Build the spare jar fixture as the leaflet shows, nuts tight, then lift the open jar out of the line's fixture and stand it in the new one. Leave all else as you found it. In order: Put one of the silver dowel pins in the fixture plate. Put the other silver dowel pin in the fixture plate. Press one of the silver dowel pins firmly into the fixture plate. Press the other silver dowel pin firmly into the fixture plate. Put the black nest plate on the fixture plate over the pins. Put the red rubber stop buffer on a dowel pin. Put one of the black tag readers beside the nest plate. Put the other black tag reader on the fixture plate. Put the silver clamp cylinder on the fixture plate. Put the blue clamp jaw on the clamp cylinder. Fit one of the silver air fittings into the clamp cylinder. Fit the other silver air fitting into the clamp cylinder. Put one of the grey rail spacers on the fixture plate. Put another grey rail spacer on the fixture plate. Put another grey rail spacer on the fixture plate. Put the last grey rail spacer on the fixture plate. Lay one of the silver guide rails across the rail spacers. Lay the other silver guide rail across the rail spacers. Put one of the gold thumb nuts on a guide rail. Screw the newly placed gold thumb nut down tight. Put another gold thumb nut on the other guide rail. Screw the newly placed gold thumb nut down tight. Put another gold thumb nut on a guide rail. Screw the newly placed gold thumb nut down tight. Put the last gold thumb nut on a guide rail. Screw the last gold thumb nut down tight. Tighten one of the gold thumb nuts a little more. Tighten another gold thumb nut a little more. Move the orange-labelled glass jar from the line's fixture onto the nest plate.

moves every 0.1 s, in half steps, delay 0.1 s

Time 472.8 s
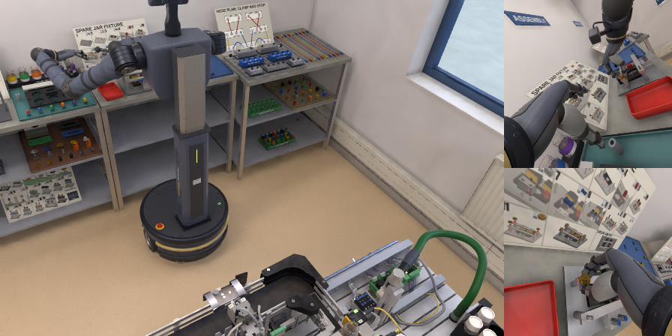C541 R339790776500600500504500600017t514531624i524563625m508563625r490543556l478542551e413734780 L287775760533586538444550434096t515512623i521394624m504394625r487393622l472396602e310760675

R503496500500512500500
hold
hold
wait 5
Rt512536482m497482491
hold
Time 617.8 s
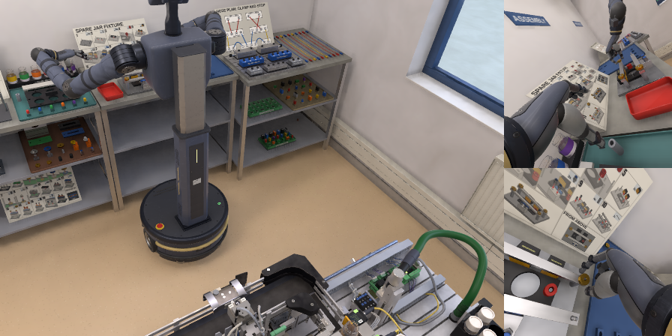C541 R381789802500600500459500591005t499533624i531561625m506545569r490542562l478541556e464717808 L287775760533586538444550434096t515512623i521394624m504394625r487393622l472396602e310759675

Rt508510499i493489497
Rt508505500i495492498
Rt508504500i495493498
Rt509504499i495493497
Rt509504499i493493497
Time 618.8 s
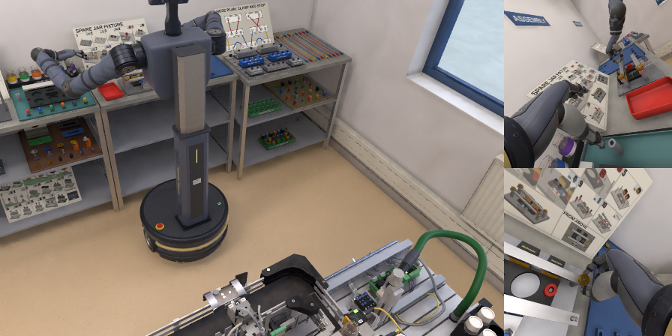C541 R381789802500600500459500591010t513529624i517564626m506545569r490542562l478541556e464717808 L287775760533586538444550434096t515512623i521394624m504394625r487393622l472396602e310759675

Rt503498500i498502500
Rt501495500i499505500
Rt499495500i500505500
Rt494497500i505502500
Rt488502500i511498500
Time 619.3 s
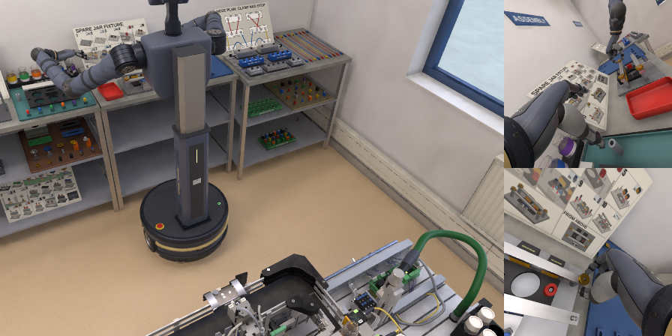C541 R381789802500600500459500591017t514525624i517569626m506545569r490542562l478541556e464717808 L287775760533586538444550434096t515512623i521394624m504394625r487393622l472396602e310759675

Rt485506500i514494500
Rt489508500i511493500
Rt496509500i504492499
Rt504510499i497491498
Rt508511499i494489497
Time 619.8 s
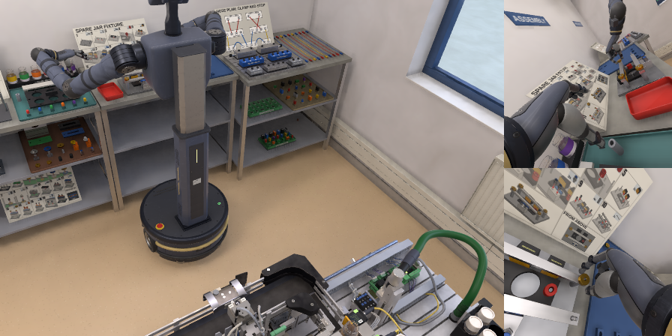C541 R381789802500600500459500591003t500535625i530560626m506545569r490542562l478541556e464717808 L287775760533586538444550434096t515512623i521394624m504394625r487393622l472396602e310759675

Rt509506500i495491498
Rt508504500i495492498
Ri495493497
Rt509504499i494493497
Rt509505498i493493497
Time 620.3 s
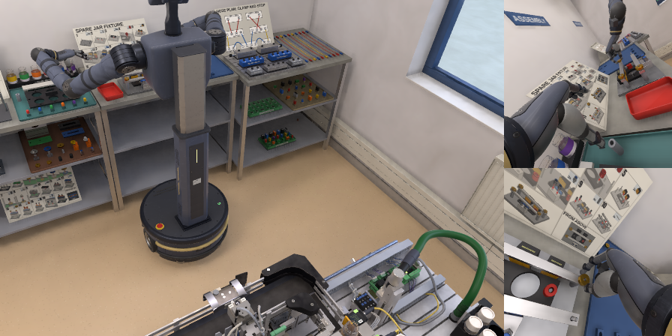C541 R381789802500600500459500591004t504534625i526562626m506545569r490542562l478541556e464717808 L287775760533586538444550434096t515512623i521394624m504394625r487393622l472396602e310759675

Rt510505498i493492497
Rt511507497i494492497
Rt510508497i495491497
Ri496490497
Rt504499500i497500500
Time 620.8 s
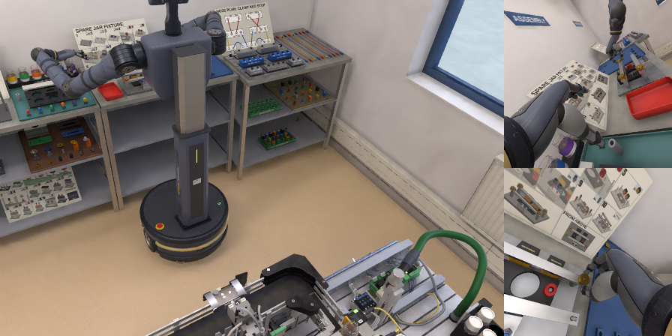C541 R381789803500600500459500591010t514530624i516564626m506545569r490542562l478541556e464717808 L287775760533586538444550434096t515512623i521394624m504394625r487393622l472396602e310759675

Rt502496500i499504500
Rt501495500i500505500
Rt497497500i503503500
R500500500t491500500i509500500
Rt485504500i513496500
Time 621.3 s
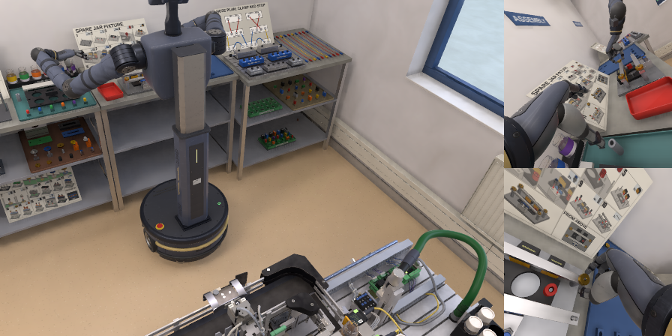C541 R381789802500600500459500591017t512525625i519569626m506545569r490542562l478541556e464717808 L287775760533586538444550434096t515512623i521394624m504394625r487393622l472396602e310759675

Rt486507500i513493500
Rt493508499i507492499
Rt501510499i500491498
Rt507511499i495490497
Rt508510499i494490497
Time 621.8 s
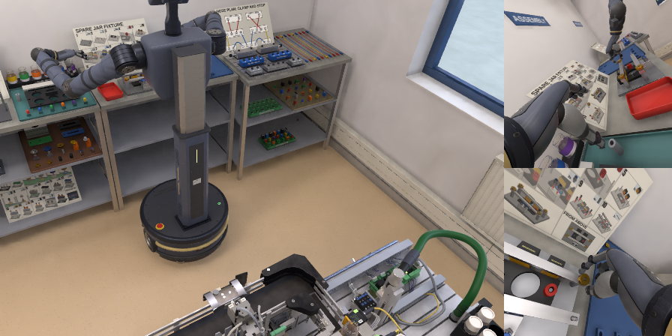C541 R381789802500600500459500591001t502536624i530560625m506545569r490542562l478541556e464717808 L287775760533586538444550434096t515512623i521394624m504394625r487393622l472396602e310759675

Rt508505500i495492498
Rt508504500i495493498
Rt509503499i494493497
Rt509504498i493493497
Rt510505498i493493497
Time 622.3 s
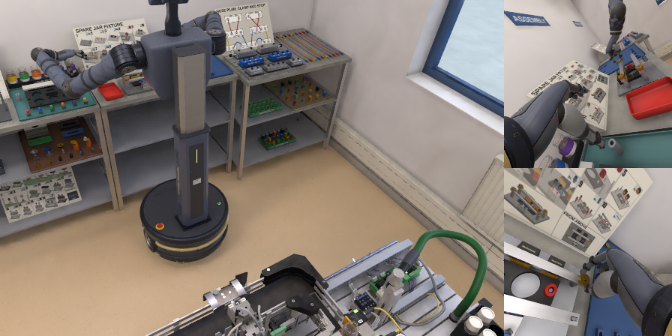C541 R381789802500600500459500591005t505533624i525562626m506545569r490542562l478541556e464717808 L287775760533586538444550434096t515512623i521394624m504394625r487393622l472396602e310759675

Rt510506498i493492497
Rt510508498i494491497
Rt509509497i495491497
hold
Rt503497500i499502500
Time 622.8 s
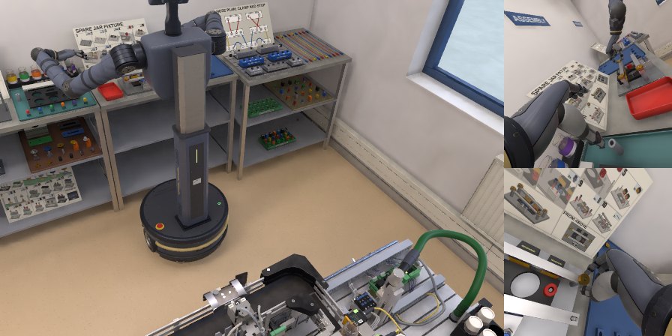C541 R381789802500600500459500591010t514530624i515564625m506545569r490542562l478541556e464717808 L287775760533586538444550434096t515512623i521394624m504394625r487393622l472396602e310759675

Rt501495500i500505500
Rt499495500i502505500
Rt493498500i506502500
Rt487502500i511497500
Rt485507500i514493500
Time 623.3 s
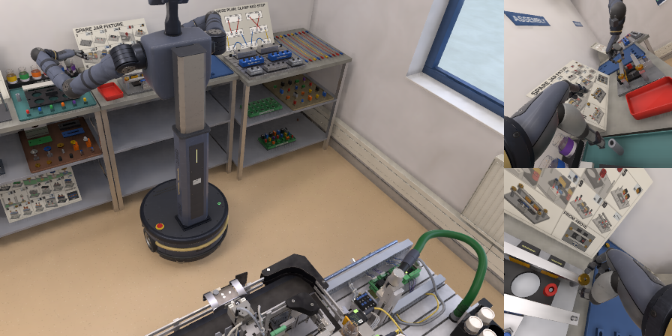C541 R381789802500600500459500591016t509525625i521568626m506545569r490542562l478541556e464717808 L287775760533586538444550434096t515512623i521394624m504394625r487393622l472396602e310759675

Rt490508500i510492500
Rt498509499i503492499
Rt505510499i496490498
Rt508511499i494489497
Rt508505500i494492498
